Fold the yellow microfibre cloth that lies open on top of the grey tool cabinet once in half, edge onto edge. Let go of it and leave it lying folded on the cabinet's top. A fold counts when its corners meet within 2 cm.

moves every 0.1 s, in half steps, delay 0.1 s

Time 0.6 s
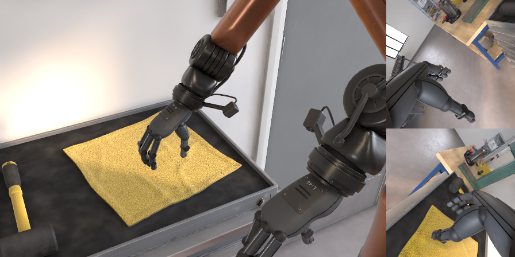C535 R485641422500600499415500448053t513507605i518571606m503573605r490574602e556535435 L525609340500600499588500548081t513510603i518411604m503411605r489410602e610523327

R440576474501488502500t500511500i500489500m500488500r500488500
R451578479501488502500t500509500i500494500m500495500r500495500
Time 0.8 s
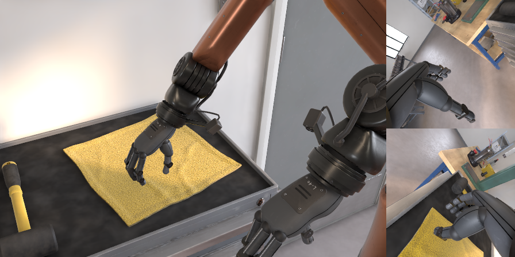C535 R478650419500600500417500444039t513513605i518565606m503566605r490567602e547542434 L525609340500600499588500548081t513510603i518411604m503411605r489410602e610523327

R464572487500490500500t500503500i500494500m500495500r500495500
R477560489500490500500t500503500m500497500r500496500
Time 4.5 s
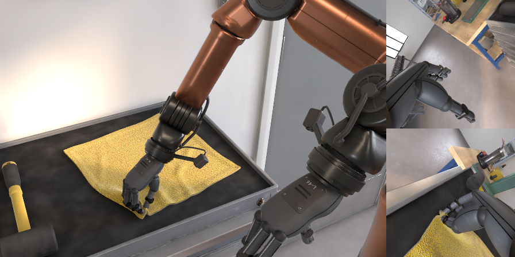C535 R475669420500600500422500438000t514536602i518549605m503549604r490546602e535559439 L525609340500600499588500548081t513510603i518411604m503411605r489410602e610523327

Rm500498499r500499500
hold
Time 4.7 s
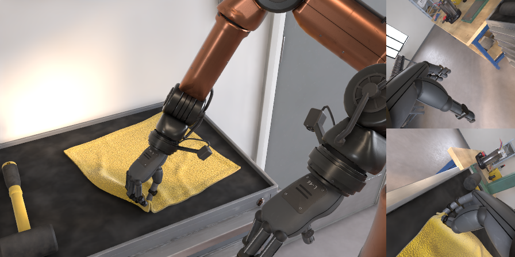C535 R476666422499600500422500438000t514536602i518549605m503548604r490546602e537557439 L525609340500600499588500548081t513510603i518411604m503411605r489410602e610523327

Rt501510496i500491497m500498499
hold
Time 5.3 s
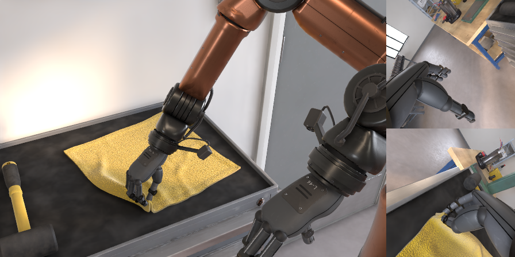C535 R476666422500600500422500438000t514536602i518549605m503548604r490545603e537557439 L525609340500600499588500548081t513510603i518411604m503411605r489410602e610523327

R537438528493500511500
R550428536490502514500
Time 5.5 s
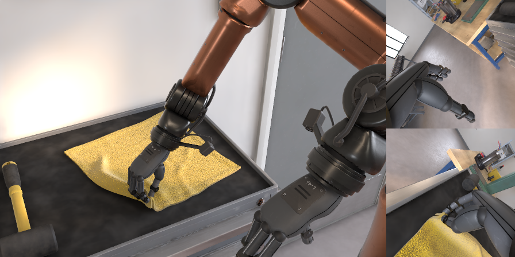C535 R478662423498600499422498438000t514536602i518549605m503548604r490545603e539554440 L525609340500600499588500548081t513510603i518411604m503411605r489410602e610523327

R560432541486502515500
R567444549485500518500
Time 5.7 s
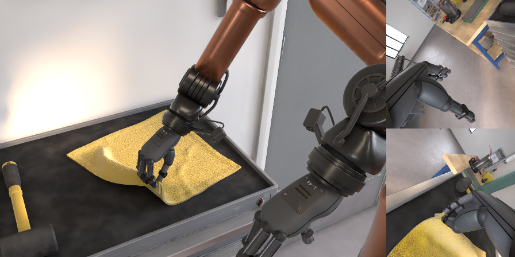C535 R483655427493600495422491439000t514536602i518549605m503548604r490545603e546547443 L525609340500600500588500548081t513510603i518411604m503411605r489410602e610523327

R573462553485500518500
R578482556485502518500m500497499
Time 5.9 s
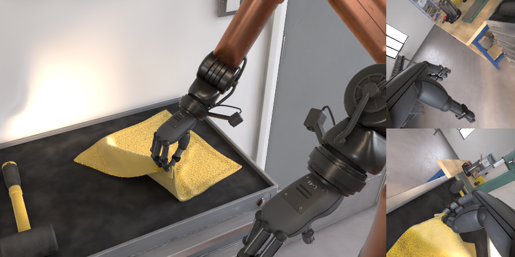C535 R490648432486599490422483439000t514536602i518549605m503548604r490545603e553543446 L525609340500600500588500548081t513510603i518411604m503411605r489410602e610523327

R579506558485502518500
R576528556485500518500
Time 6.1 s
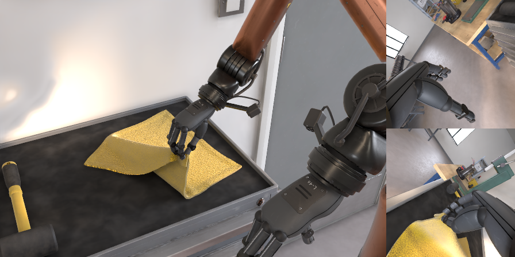C535 R498646438480597485423474441000t514536602i518549605m503548604r490545603e558541449 L525609340500600500588500548081t513510603i518411604m503411605r489410602e610523327

R571546552487500517500
R565560548489500517500
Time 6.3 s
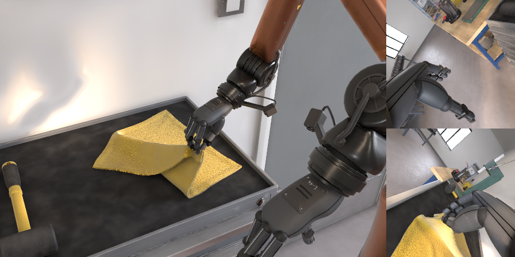C535 R506649444473594480425466443000t514537602i518549605m503547604r490545603e559544454 L525609340500600500588500548081t513510603i518411604m503411605r489410602e610523327

R555562538489500512500e511572570
R540550524492500507500e552558579
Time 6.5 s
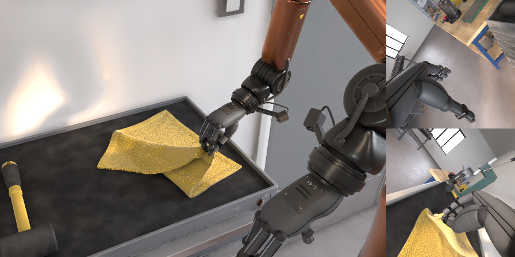C535 R513655449467591475428459445000t514537602i518549605m503547604r490545603e558551460 L525609340500600500588500548081t513510603i518411604m503411605r489410602e610523327

R527534516495500504500e584546579
R520526516498500505500e581542565
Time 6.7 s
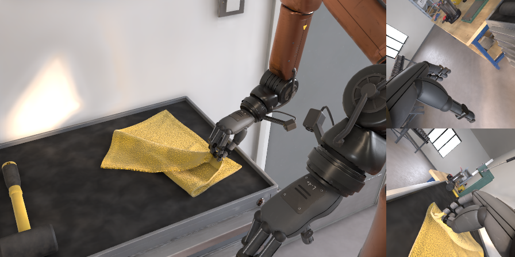C535 R517661452464589472429455446000t514537602i518549605m503547604r490545603e563558469 L525609340500600499588500548081t513510603i518411604m503411605r489410602e610523327

R520528516496500506500e564546550
R520532514496500506500e550548540
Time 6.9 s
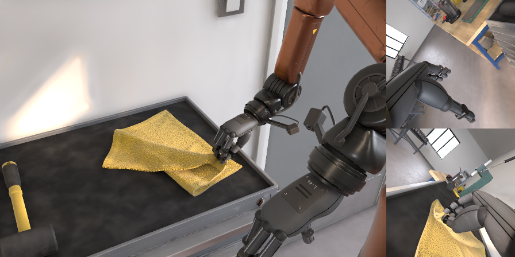C535 R519663453463588471430453447000t514537602i518549605m503547604r490545603e572562476 L525609340500600500588500548081t513510603i518411604m503411605r489410602e610523327

R517526511e534538526
R508514506499502503500
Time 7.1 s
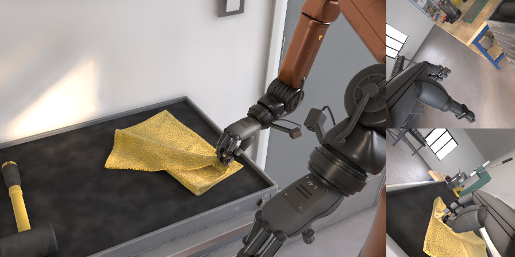C535 R521667455461587470431451447000t514537602i518549605m503547604r490545603e577567480 L525609340500600500588500548081t513510603i518411604m503411605r489410602e610523327

hold
hold
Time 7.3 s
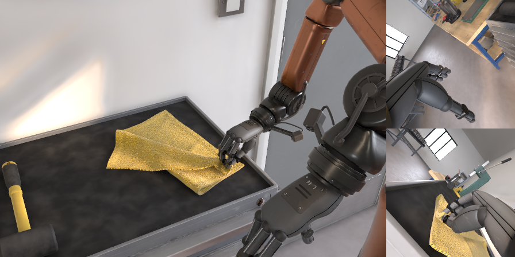C535 R522669456460586470431450448000t514537602i518549605m503547604r490545603e579570482 L525609340500600499588500548081t513510603i518411604m503411605r489410602e610523327

R500498500
Rt501507497i499492497m501499499r500501500
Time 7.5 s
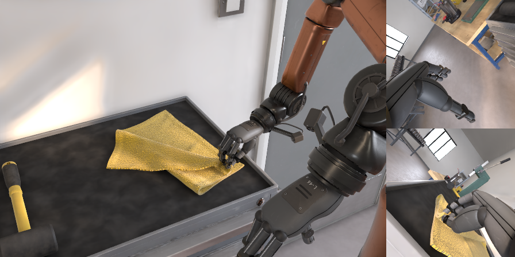C535 R522669456460586470431450448000t514537602i518549605m503547604r490545603e580570482 L525609340500600499588500548081t513510603i518411604m503411605r489410602e610523327

R497500497t500498500i500498499m501503500r500506500
R496498495t499488502i500505500m500508501r500510500
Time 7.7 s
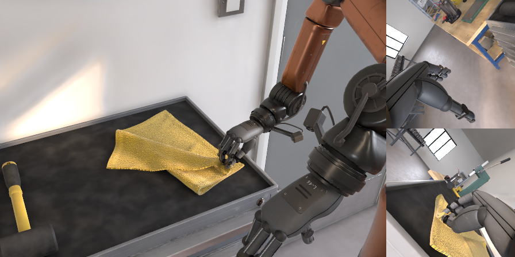C535 R522669456460586470431450448000t513537602i518550605m503548604r490545603e579570482 L525609340500600499588500548081t513510603i518411604m503411605r489410602e610523327

R494494496t499485503i500508500m500509501r500512500
R497490497t499485503i500509501m500508501
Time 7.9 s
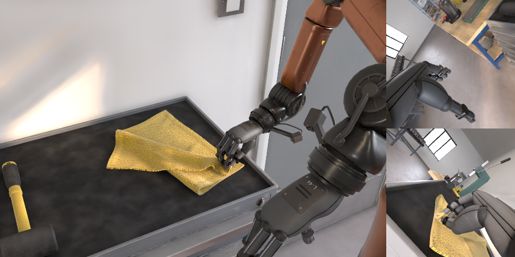C535 R522668455460586470431450448008t513531603i518551605m504552605r490551602e579570482 L525609340500600499588500548081t513510603i518411604m503411605r489410602e610523327

R500484500t500492501i500505500m500504500
R505472502t500497500
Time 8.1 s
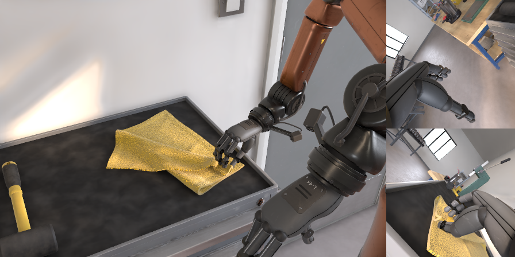C535 R521667455460586470431450448022t512522605i518557606m504557605r490557603e579569482 L525609340500600499588500548081t513510603i518411604m503411605r489410602e610523327

R508456506
R494450506502506495500
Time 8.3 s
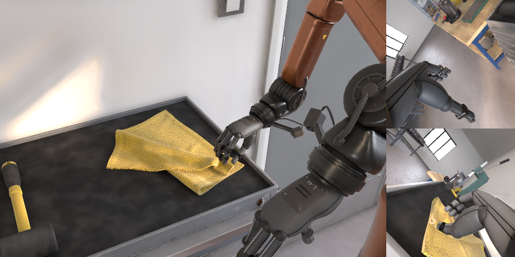C535 R522664456460586470431450448024t513521604i518558605m503558605r490558603e579566481 L525609340500600499588500548081t513510603i518411604m503411605r489410602e610523327

R468456505504518486500
R437466502504528480500
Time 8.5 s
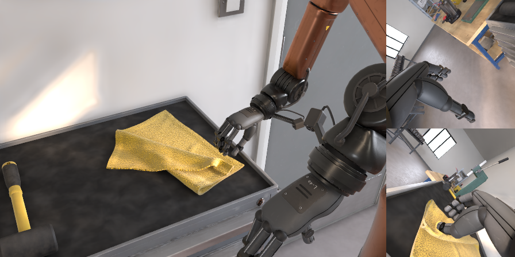C535 R521658456461588472428452450024t513521604i518558605m503558605r490558603e580561478 L525609340500600499588500548081t513510603i518411604m503411605r489410602e610523327

R417476503506530479500
R402484504506530479500
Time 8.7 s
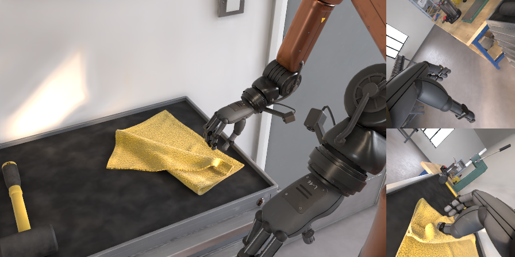C535 R513655457466591478419459458024t513521604i518558605m503558605r490558603e577555474 L525609340500600499588500548081t513510603i518411604m503411605r489410602e610523327

R396492504506530479500
R391500503506528481500
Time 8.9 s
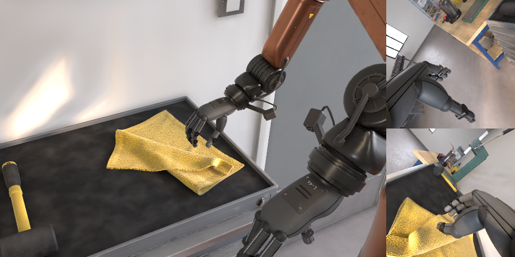C535 R502654457471594483412466467024t513521604i518558605m503558605r490558603e573553471 L525609340500600499588500548081t513510603i518411604m503411605r489410602e610523327

R390508506506528481500
R388514506506528481500
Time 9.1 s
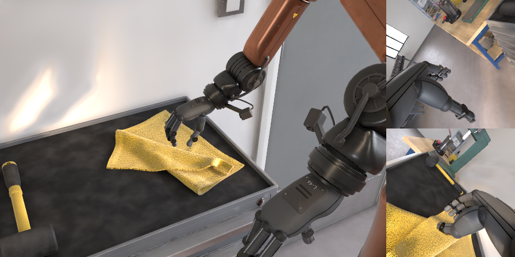C535 R490655458476596488407474475024t513521604i518558605m503558605r490558603e568553468 L525609340500600499588500548081t513510603i518411604m503411605r489410602e610523327

R390518506506528481500e421530466
R394524506508528480500e411530450
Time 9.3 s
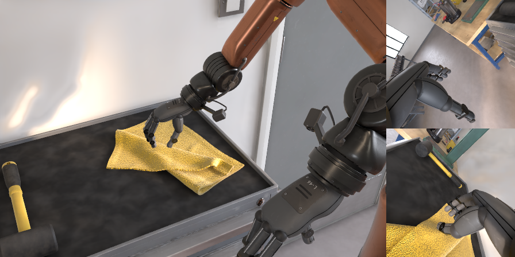C535 R479656458482598491403481485024t513521604i518558605m503558605r490558603e561556467 L525609340500600499588501548081t513510603i518411604m503411605r489410602e610523327

R398528505508530480500e415538449
R412530507508528480500e428546455
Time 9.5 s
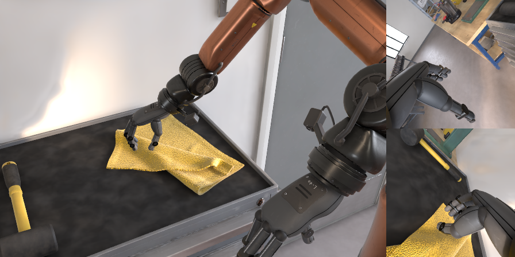C535 R468659459489599495401489495024t513521604i518558605m503558605r490558603e552559462 L525609340500600499588501548081t513510603i518411604m503411605r489410602e610523327

R432532506507526483500e438548460
R457526504506520487500
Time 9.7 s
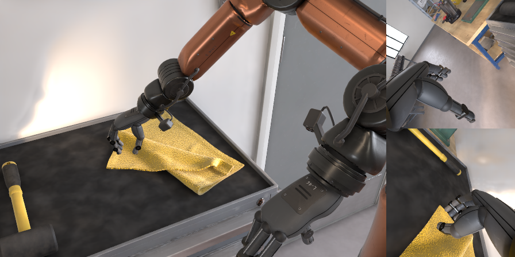C535 R459663459496600498400496505024t513521604i518558605m503558605r490558603e544565458 L525609340500600499588500548081t513510603i518411604m503411605r489410602e610523327

R480512505
hold
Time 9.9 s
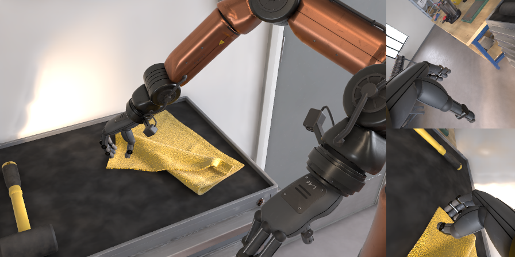C535 R455665459500600500401500512024t513521604i518558605m503558605r490558603e539569454 L525609340500600499588500548081t513510603i518411604m503411605r489410602e610523327

hold
hold
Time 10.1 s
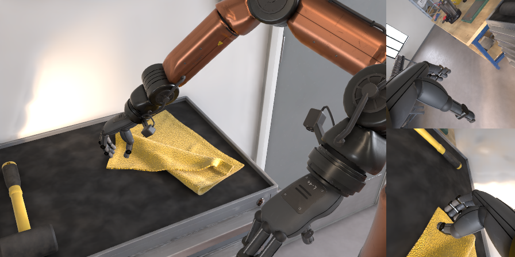C535 R455665460500600500401500512024t513521604i518558605m503558605r490558603e539569454 L525609340500600499588500548081t513510603i518411604m503411605r489410602e610523327

hold
R494516500500494500500
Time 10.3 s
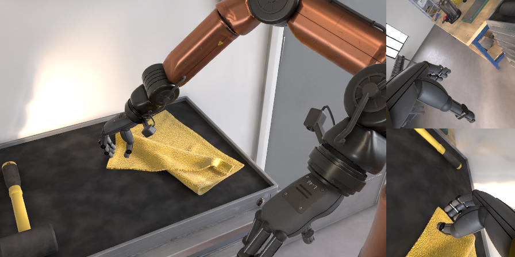C535 R455665460500600500401500512024t513521604i518558605m503558605r490558603e539569454 L525609340500600499588500548081t513510603i518411604m503411605r489410602e610523327

R491530503500486500500
R496534506500488500500
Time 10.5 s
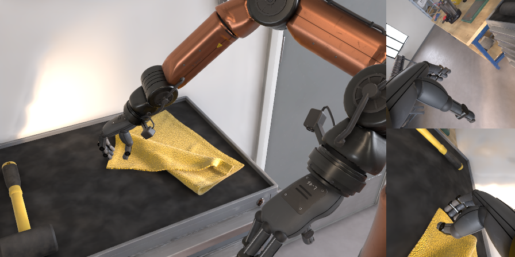C535 R454667459500600500400500509024t513521604i518558605m503558605r490558603e539571455 L525609339500600500588500548081t513510603i518411604m503411605r489410602e610523327

R499526504500492500500
R499520498500494500500
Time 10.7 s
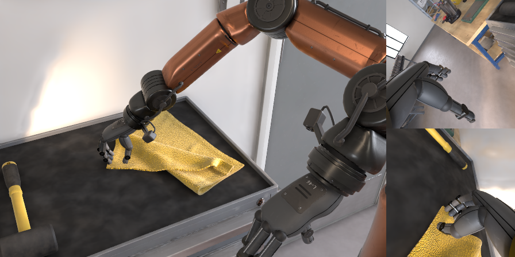C535 R454671460500600500400500505024t513521604i518558605m503558605r490558603e539577458 L525609340500600499588500548081t513510603i518411604m503411605r489410602e610523327

R499516498500496500500t500504500i500496500m500496500r500497500
R504510499t500506499i500498500m500499500r500495500e506514513
